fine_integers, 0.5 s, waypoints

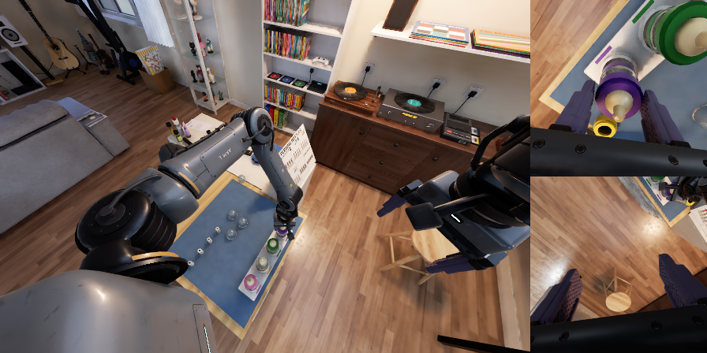R 461 47 1425, 0 0 -100, 0 100 0, 94. L 396 304 892, 0 0 -100, -91 41 0, 57. Base. Camera 191 66 1735, 25 53 -81, 91 -42 0
46079,4721,142454,0,31414,0,9400,39581,30400,89189,-17082,26357,-72,5688,0,0,0

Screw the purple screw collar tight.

46078,4721,142435,0,31417,-2,9400,39579,30403,89170,-19635,24510,-70,6368,-17,-14,1
